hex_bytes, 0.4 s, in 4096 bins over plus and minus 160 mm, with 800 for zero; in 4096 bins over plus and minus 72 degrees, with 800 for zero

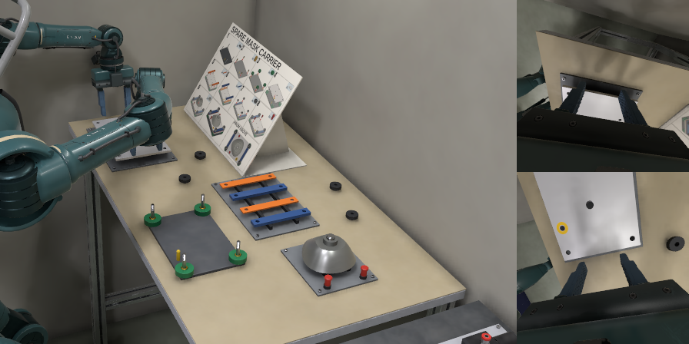R -228 942 1705, -7 98 18, 89 -1 45, 60. L -346 954 1940, 8 98 -17, 90 0 44, 60. Base. Camera 1002, 3 50 86, 100 -6 0

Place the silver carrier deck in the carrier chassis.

79D7E599280080080073982C8088F2800800800737800800800
